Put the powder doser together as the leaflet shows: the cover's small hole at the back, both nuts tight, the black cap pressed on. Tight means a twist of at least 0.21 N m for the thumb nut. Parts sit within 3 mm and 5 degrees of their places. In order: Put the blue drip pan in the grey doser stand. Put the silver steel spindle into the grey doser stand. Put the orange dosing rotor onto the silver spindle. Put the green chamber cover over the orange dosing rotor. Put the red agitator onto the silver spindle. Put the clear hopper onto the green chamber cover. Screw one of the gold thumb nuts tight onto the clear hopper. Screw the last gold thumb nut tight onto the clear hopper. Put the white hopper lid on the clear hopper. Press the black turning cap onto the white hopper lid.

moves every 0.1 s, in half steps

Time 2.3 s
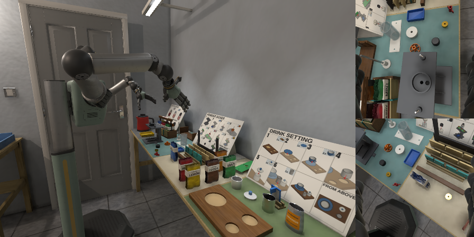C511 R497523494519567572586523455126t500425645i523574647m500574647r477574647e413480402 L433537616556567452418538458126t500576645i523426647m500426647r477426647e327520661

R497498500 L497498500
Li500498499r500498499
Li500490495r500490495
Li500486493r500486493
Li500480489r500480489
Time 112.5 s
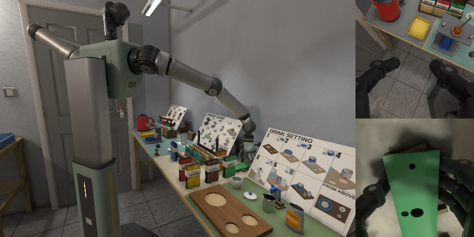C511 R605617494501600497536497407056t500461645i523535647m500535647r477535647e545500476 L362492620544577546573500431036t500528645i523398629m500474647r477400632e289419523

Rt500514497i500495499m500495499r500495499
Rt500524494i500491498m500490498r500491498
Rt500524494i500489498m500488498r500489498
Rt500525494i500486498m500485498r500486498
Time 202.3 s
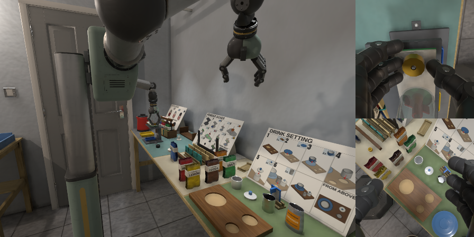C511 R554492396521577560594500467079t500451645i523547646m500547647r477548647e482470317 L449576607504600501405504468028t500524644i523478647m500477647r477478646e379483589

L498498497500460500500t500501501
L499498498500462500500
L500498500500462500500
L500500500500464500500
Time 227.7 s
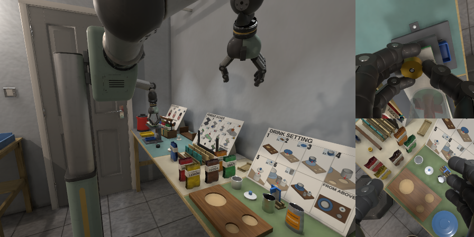C511 R553492396522577560594500467079t500451645i523547646m500547647r477548647e482470318 L449577606504600500400504498020t500518643i523497641m500480646r477495642e379483589

Lt500500499i500498500m500499500r500497500
Li500498500m500498500r500496501
Lt500501499i500496500m500496500r500494501
Lt500502500i500496501m500495501r500492502
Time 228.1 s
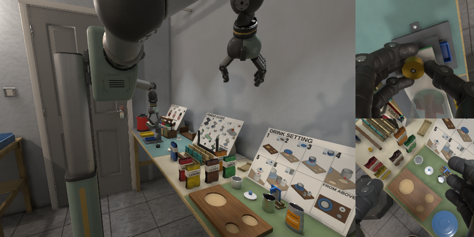C511 R553492396522577560594500467079t500451645i523547646m500547647r477548647e482470317 L449577606504600500400504498024t500520642i523494641m500478646r477493642e380483589

Lm500495501r500492502
Lm500495500r500493501
Li500499500m500495501
Lm500496501r500501500
Lm500497501r500503500
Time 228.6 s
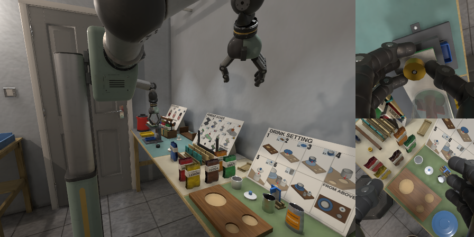C511 R554492396522577560594500467079t500451645i523547646m500547647r477548647e482470317 L450577605504600500400504499029t500521642i523492642m500474646r477485643e380483589

Lt500499500
L499502498
Lm500498501
L500502497500496500500r500501499
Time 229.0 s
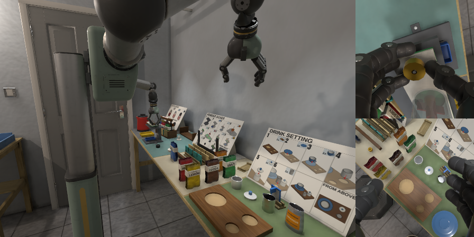C511 R554492396522577560594500467079t500451645i523547646m500547647r477548647e482470317 L450577605504600500400504498029t500521642i523492642m500474646r477488643e380483589

L502502499500464500500
L503502500502430499500t500498500r500502499
L506504501502414499500m500499501
L506504501500418500500r500501500
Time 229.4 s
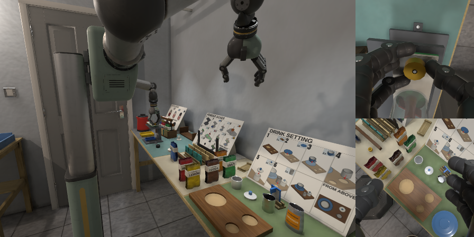C511 R553492396522577560594500467079t500451645i523547646m500547647r477548647e482470317 L451577606504600502414505450030t500521642i523492642m500474646r477489643e380484589

L503504500499448498500
L500504500500480500500
Lt500497499m500499500
Lm500500501
Lt500504502i500492504m500501500r500493503
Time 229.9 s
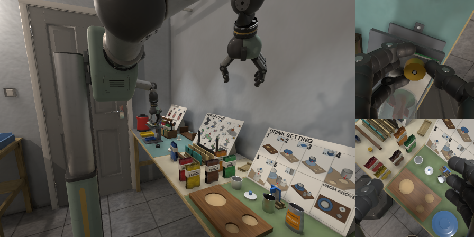C511 R554492396522577560594500467079t500451645i523547646m500547647r477548647e482470318 L451577606504600503423505436030t500521642i523492642m500474646r477488643e380486589

L498506501i500496504m500505500
L496506501t500505502i500497504m500508500r500494503
Lm500511500
L496508501t500499501i500501500m500501500r500501500
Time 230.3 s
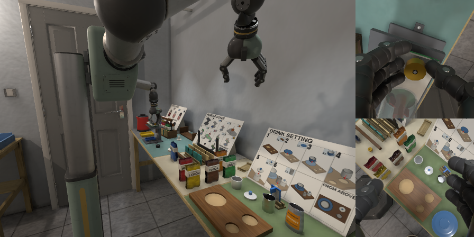C511 R554492396522577560594500467079t500451645i523547646m500547647r477548647e482470317 L451577606504600503423505436024t500522643i523487647m500481647r477481646e380485589

Lt500488497i500506497m500504498r500507498
Lt500477491i500511494m500509495r500513495
Lt500475489i500512494m500513495r500513495
Lt500477489i500510496m500516494r500511496
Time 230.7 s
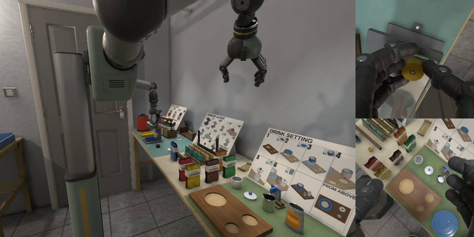C511 R553492396522577561594500467079t500451645i523547646m500547647r477548647e482470317 L450577605503600503423504436020t500517642i523496642m500480645r477487644e380485588

Lt500478490i500506499m500517495
L501506504500500500500i500503500m500518494
hold
L501506504499502498500
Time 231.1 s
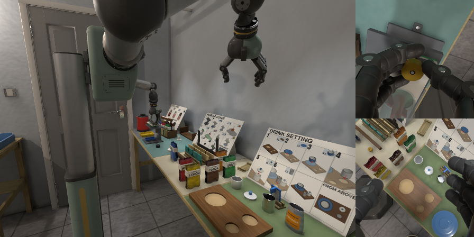C511 R554492396522577560594500467079t500451645i523547646m500547647r477548647e482470318 L450577605503600503423504436019t500517642i523502641m500480645r477488644e380486588

L498506504499516498500
L498506504500532500500
L500506503500538500500
L498506501500540500500
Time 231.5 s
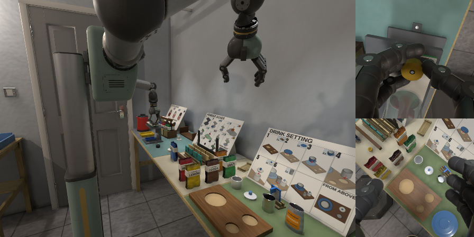C511 R554492396522577561594500467079t500451645i523547646m500547647r477548647e482470318 L450577605504600502413504451016t500515641i523502641m500482645r477491643e380485589

L500506503500540500500t500478490i500501500m500515496r500508498
L500504503500538500500i500502500m500514496
L500504503499538498500r500507498
L500504503499538498500t500480491i500502500m500515496
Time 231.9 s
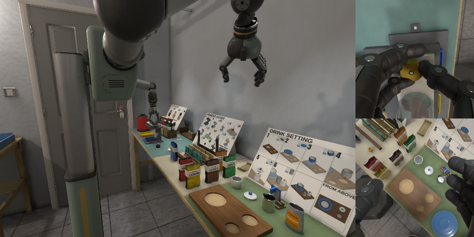C511 R553492396522577560594500467079t500451645i523547646m500547647r477548647e482470318 L449577605505600501403505477013t500512641i523503641m500482645r477495643e379483589

L500504503500538500500t500480490m500517495r500506497
L504506502500536500500i500502500
L506506498500526500500t500478489r500504498
Lr500501500
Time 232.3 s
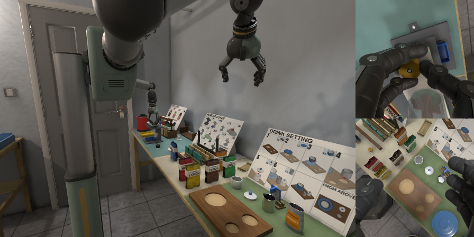C511 R553492396522577560594500467079t500451645i523547646m500547647r477548647e482470318 L448577606505600500400505498017t500514642i523505641m500479646r477499642e379482589

Lr500499501
Li500499500r500498501
Lt500484493m500516496
Lt500495498i500499500m500506499r500499500
Lt500501500m500501500
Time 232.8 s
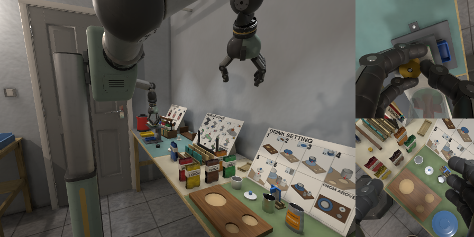C511 R553492396522577560594500467079t500451645i523547646m500547647r477548647e482470318 L449577606505600500400505500020t500515643i523505641m500477647r477500641e379482589

Lm500500499
Lt500499499i500499500r500498500
Lm500501500r500497501
Lt500500499i500497500m500498500r500494501
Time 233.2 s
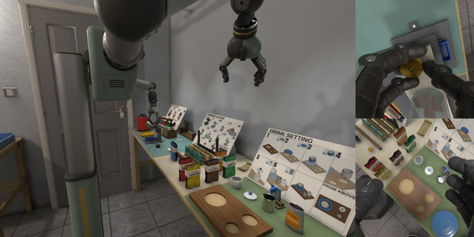C511 R554492396522577560594500467079t500451645i523547646m500547647r477548647e482470318 L449577606504600500400504499025t500519643i523504641m500476646r477500640e379483589

Lt500505501i500488503m500494501r500486504
Lt500508501i500481504m500493500r500480505
Lt500511503i500479505m500492501r500478507
Lt500513503i500483504m500493501r500478507
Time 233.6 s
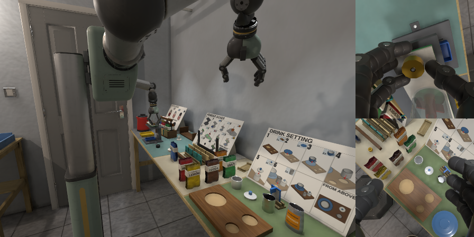C511 R554492396522577560594500467079t500451645i523547646m500547647r477548647e482470318 L450577606505600500400505500035t500523643i523485645m500470647r477484645e379483589

Lt500512503m500498500
Lt500511503m500502500
Lt500511503i500497500m500504500
Lm500504500
